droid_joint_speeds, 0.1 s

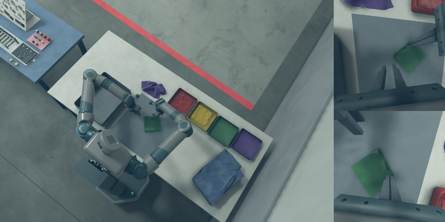R joints 93 15 -116 91 102 -67 -19, 560 -33 822, -17 -1 -99, 99 1 -17, 2. L joints 89 42 -105 128 78 -63 95, 470 110 879, 3 -26 -97, 12 -96 26, 24. Torso joints 703. Base. Camera -36 -429 2976, 30 16 -94, 58 -81 5

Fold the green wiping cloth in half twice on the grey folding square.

[0.06, 0.01, 0.04, 0.04, 0.04, -0.05, 0.02, 1.00, 0.00, 0.00, 0.00, 0.00, 0.00, 0.00, 0.00, 0.81, 0.000, 0.000, 0.000, 0.00]
